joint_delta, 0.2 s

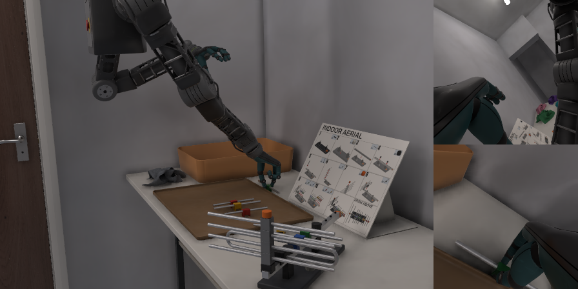R joints 30 -10 -62 33 164 39 -106, 527 46 28, 0 1 -100, 100 0 0, 6, tips 13 30 125, 16 59 126, 6 44 74, -10 40 66. L joints -19 26 7 135 96 -63 -58, 359 121 459, 25 -66 -71, -24 67 -70, 96, tips 15 12 123, 21 -106 124, 4 -106 125, -13 -107 122. Torso joints 618. Base. Camera -186 -1776 579, 27 94 -20, 96 -28 -4

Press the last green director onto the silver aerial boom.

R500499498493492496509494t503523492i503484493m500500497r500500497 L501500500500500500501500 B500500500
